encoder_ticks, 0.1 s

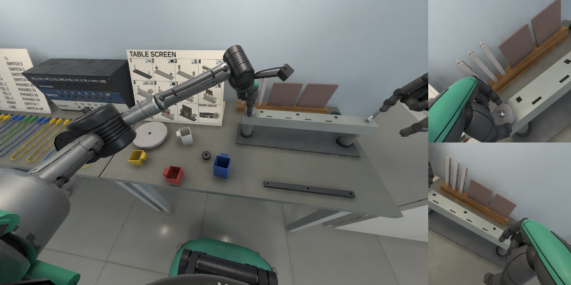R joints 55 91 -28 121 88 -66 34, 482 -320 248, -1 17 -98, 100 3 0, 41, tips 15 8 124, 15 85 126, 6 44 74, -10 41 66, -21 39 60. L joints 79 22 -66 92 43 -77 57, 606 -16 140, -2 -14 -99, -99 12 0, 21, tips 15 -20 124, 15 -67 125, 7 -45 63, -10 -43 56, -22 -42 51. Torso joints 180. Base. Head 12 40. Camera 170 18 478, 60 16 -78, 20 -98 -4
2674,3089,1726,3429,3046,1301,2436,41,15,8,124,15,85,126,6,44,74,-10,41,66,-21,39,60,2952,2302,1301,3090,2537,1167,2694,21,15,-20,124,15,-67,125,7,-45,63,-10,-43,56,-22,-42,51,180,0,0,2048,2184,2504

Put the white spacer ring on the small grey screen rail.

2675,3088,1726,3428,3046,1300,2436,41,15,8,124,15,85,126,6,44,73,-10,41,66,-21,39,60,2952,2302,1301,3089,2536,1167,2694,21,15,-19,124,15,-69,126,7,-45,63,-10,-43,56,-21,-42,51,180,0,0,2048,2184,2504
